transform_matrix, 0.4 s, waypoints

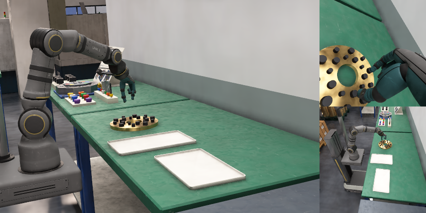R 464 242 128, 1 1 -100, 82 58 1, 27, tips 13 12 104, 13 67 106, 6 36 62. Base. Camera -62 -1412 441, 37 91 -20, 92 -38 -5
matrix: -0.577 0.817 0.008 0.464 0.817 0.577 0.007 0.242 0.002 0.010 -1.000 0.128; gripper: 0.027; thumb: 0.013 0.012 0.104; index: 0.013 0.067 0.106; middle: 0.006 0.036 0.062
base: 0.000 0.000 0.000

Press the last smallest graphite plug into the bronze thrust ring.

matrix: -0.577 0.817 0.001 0.451 0.817 0.577 0.003 0.198 0.002 0.003 -1.000 0.146
